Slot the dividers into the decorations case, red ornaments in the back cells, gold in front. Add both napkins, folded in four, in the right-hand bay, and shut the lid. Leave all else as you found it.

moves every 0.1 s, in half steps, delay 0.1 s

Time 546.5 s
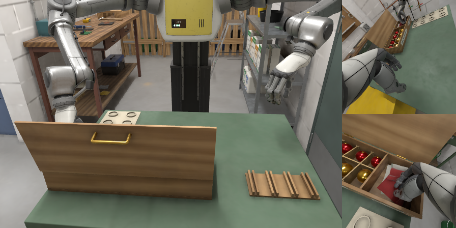C528 R430617421532594513488518402006t517540634i525562635m506562635r488562631e397525517 L587593453500600500586500552050t513482634i525416635m506416635r489416631e664519529

R508456497497498507500e504472495
R511458496493498510500e504470495
R514458494490498515500
R514460494490498520500
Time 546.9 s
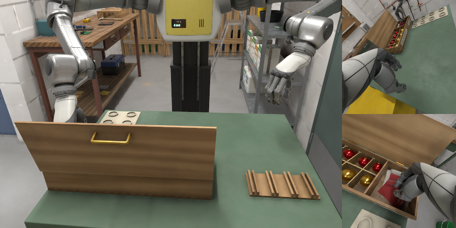C528 R432608419525596510488514402006t517540634i525562635m506562635r488562631e397518517 L587593453500600500586500552050t513482634i525416635m506416635r489416631e664519529

R515460492489498519500
R515460492489498519500
R514462494489498519500
R513468495491498514500
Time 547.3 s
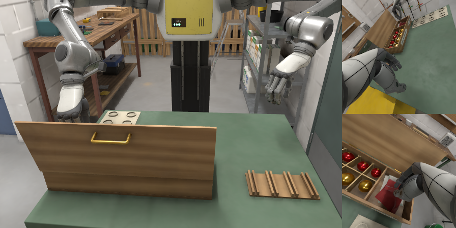C528 R435600417511599503488504401006t517540634i525562635m506562635r488562631e398515517 L587593453500600500586500552050t513482634i525416635m506416635r489416631e664519529

R508478497493500510500
R503488499497500505500
hold
hold
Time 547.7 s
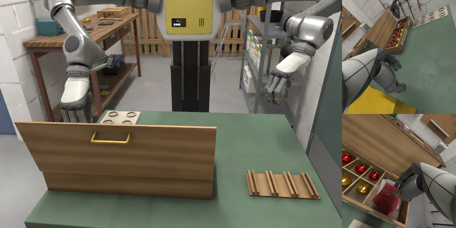C528 R436596415504600499488500401006t517540634i525562635m506562635r488562631e398514517 L587593453500600500586500552050t513482634i525416635m506416635r489416631e664519529

hold
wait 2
R500500504
hold
hold
